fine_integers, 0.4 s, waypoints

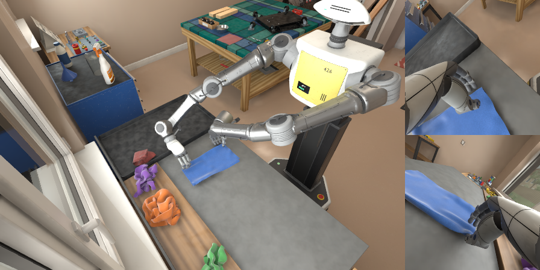R 697 -285 33, 1 30 -95, 3 95 30, 28, tips 15 29 134, 25 73 135, 6 73 135, -11 73 131. L 450 -278 34, 1 27 -96, 3 96 27, 28, tips 15 -29 134, 25 -73 136, 6 -73 135, -12 -73 131. Base. Camera 1027 448 1061, -37 -59 -72, -81 59 -7
69665,-28509,3297,458,31023,4728,2789,1498,2878,13414,2488,7272,13503,635,7302,13497,-1121,7326,13129,45048,-27757,3415,490,31029,4334,2794,1496,-2853,13386,2488,-7272,13560,641,-7262,13526,-1151,-7316,13142,0,0,0

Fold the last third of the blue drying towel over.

69528,-28541,5415,584,31214,3097,2781,1495,2842,13422,2489,7330,13486,633,7316,13498,-1128,7285,13122,45108,-27884,5379,498,31210,2716,2798,1460,-2770,13442,2498,-7319,13547,640,-7269,13523,-1149,-7323,13138,-1,-3,2
